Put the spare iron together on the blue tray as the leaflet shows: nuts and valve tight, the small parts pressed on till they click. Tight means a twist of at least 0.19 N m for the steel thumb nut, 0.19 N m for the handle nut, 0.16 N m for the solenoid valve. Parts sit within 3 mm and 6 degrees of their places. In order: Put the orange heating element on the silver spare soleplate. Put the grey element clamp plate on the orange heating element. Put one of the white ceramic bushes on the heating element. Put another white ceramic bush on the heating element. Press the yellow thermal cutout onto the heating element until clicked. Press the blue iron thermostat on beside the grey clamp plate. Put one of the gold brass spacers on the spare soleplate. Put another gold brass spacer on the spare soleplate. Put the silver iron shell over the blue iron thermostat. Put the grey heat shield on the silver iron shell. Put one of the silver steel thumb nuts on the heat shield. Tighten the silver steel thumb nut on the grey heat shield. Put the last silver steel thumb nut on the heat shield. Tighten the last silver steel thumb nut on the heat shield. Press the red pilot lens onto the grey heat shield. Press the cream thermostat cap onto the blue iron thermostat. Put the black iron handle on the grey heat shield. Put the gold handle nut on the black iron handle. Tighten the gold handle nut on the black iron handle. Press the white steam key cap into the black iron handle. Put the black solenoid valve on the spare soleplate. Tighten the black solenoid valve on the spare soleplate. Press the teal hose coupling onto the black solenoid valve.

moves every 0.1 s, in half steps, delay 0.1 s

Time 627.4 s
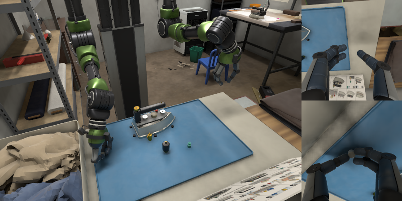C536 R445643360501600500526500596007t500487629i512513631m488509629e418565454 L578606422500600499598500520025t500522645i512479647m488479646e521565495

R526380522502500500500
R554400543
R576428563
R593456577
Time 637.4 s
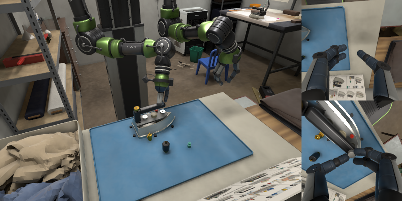C536 R506623408503600506527493596008t500486629i512513630m488509629e429565450 L578606422500600499598500520025t500522645i512479647m488479646e521565495

Rt500497500i500503500m500503500
Rt500496500i500504500m500505500
Ri500504500
R500500500m500504500
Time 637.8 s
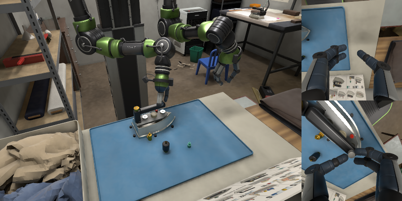C536 R506623408503600506527493596016t500482629i512516631m488513629e429565450 L578606422500600499598500520025t500522645i512479647m488479646e521565495

Rm500504501
R500496502
R498488502
R494482503498500502500m500502501
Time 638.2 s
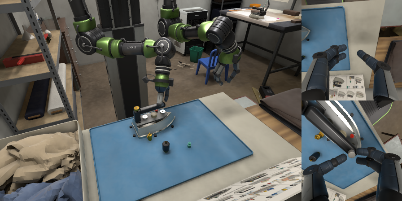C536 R506623408503600506527493596019t500481629i512518631m488516630e429565450 L578606422500600499598500520025t500522645i512479647m488479646e521565495

R489480505492500503500
R489484507487500505500
R491490507
hold
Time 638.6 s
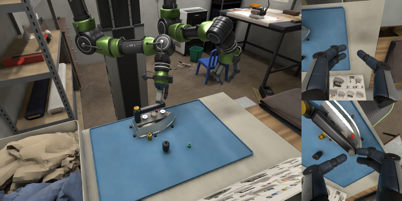C536 R505620408501600502527498596020t500481629i512518631m488518630e428565451 L578606422500600499598500520025t500522645i512479647m488479646e521565495

R498498502
hold
hold
hold
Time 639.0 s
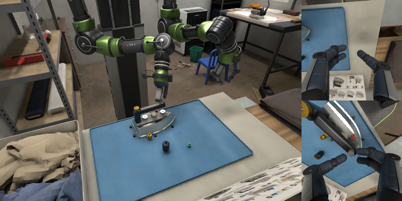C536 R505620408501600501527499596020t500481629i512518631m488518630e428565451 L578606422500600499598500520025t500522645i512479647m488479646e521565495

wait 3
Rt500504500i500495500m500495500
hold
Rt500504500i500495500
R500502502t500504501i500495500m500495501
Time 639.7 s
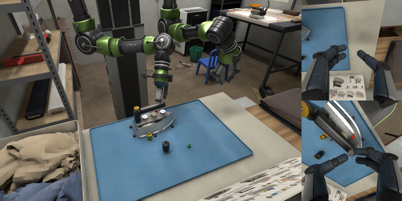C536 R505620408501600501527499596012t500485629i512514631m488514630e428565451 L578606422500600499598500520025t500522645i512479647m488479646e521565495

R500504502t500504501i500495500m500495501
R500506502t500505500i500495500m500495500
R498506502t500505500i500495500m500494500
R498506500t500505500i500495500m500494500
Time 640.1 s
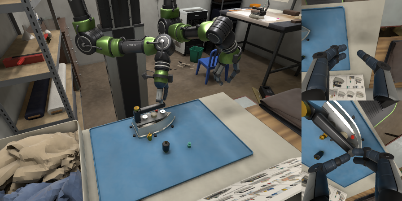C536 R505621408501600501527499596001t500489630i512508631m488507631e428565451 L578606422500600499598500520025t500522645i512479647m488479646e521565495

R498506500t500502499i500499499m500499499
Rt500503497i500498498m500499498
R500508502t500505496i500498498m500498497
R500508504
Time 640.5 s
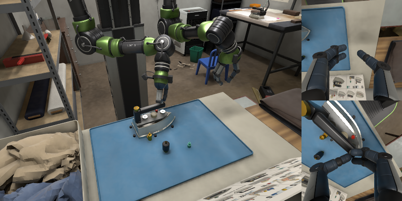C536 R505622408501600501527499596000t500491628i512506629m488505629e428565451 L578606422500600499598500520025t500522645i512479647m488479646e521565495

R500510504t500505497i500497499m500497498
hold
R497512506m500499500
R499512506
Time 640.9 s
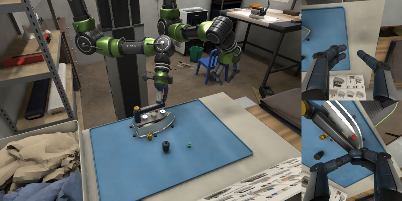C536 R505622408501600500527499596000t500493627i512503627m488503628e428565451 L578606422500600499598500520025t500522645i512479647m488479646e521565495

hold
R500498502
R500496504500500500500i500500502
hold
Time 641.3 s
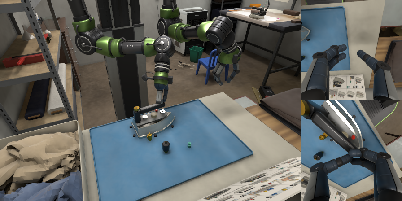C536 R505622408501600501527499596000t500493627i512503627m488503628e428565451 L578607422500600499598500520025t500522645i512479647m488479646e521565495

Rm500499500
R500500504t500505498i500499501
hold
R500500504i500499500m500498499
R499500506
Rt500506497
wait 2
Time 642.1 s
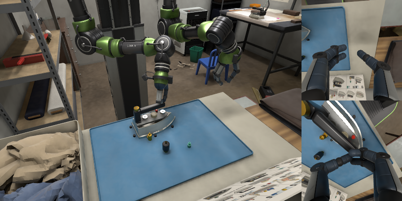C536 R505622408501600500527499596000t500493628i512502628m488503628e428565451 L578606422500600499598500520025t500522645i512479647m488479646e521565495

R500496504
R500490502
R500480502i500498500
R500472502
R498470502m500497499
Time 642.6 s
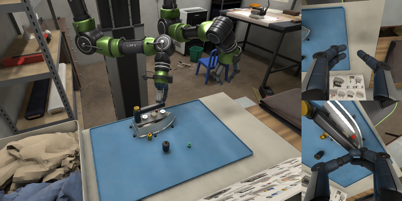C536 R505619408501600501527499596000t500495627i512503629m488503629e428565451 L578606423500600499598500520025t500522645i512479647m488479646e521565495

R498472500t500504498
R496480500
Ri500497499
hold
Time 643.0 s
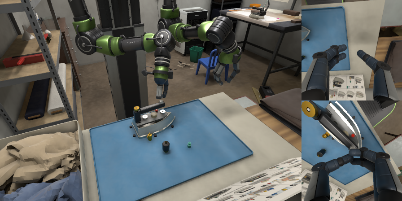C536 R505616408501600501527499596000t500495628i512503629m488503629e428565451 L578606422500600499598500520025t500522645i512479647m488479646e521565495

Rt500505497
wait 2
Rt500499499i500502500m500502500
Rt500490501i500511501m500511501
Rt500487501i500514501m500514501
Rt500486502i500515502m500515502
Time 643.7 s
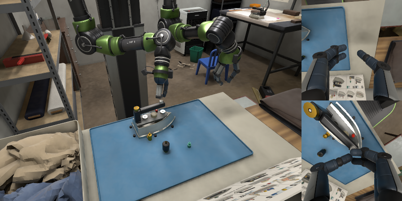C536 R505616408501600501527499596006t500488628i512510630m488511630e428565451 L578606422500600499598500520025t500522645i512479647m488479646e521565495

Ri500510501
hold
Ri500502500m500502500
hold
hold
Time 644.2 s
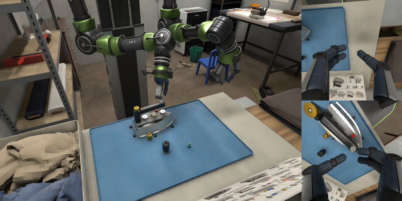C536 R505616408501600501527499596024t500479630i512520631m488520631e428565451 L578606422500600499598500520025t500522645i512479647m488479646e521565495

R482498496t500492500i500508500m500508500
R465498491t500483506i500516506m500516506
R447502487i500516506m500516506
R445510487t500490505
R459524492
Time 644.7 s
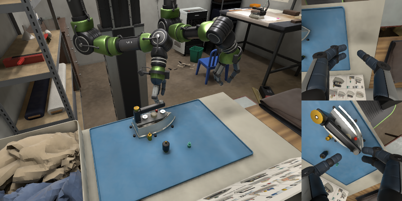C536 R499616406501600501527499596053t500464635i512534636m488534636e422565453 L578606422500600499598500520025t500522645i512479647m488479646e521565495

R478534496
R494542501
R504542502
R504536502
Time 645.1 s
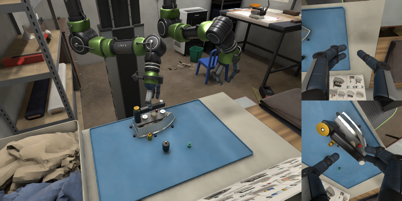C536 R495622405501600501527499596058t500462636i512537637m488537637e420565453 L578606422500600499598500520025t500522645i512479647m488479646e521565495

R504526502
R500514502
hold
hold
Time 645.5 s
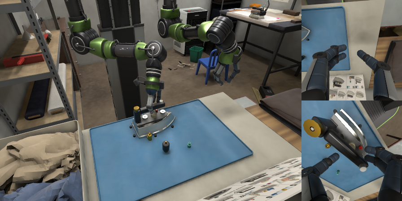C536 R496626405501600501527499596058t500462636i512537637m488537637e421565453 L578606422500600499598500520025t500522645i512479647m488479646e521565495

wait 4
R500502498
R500504496
R501504492
R501502494
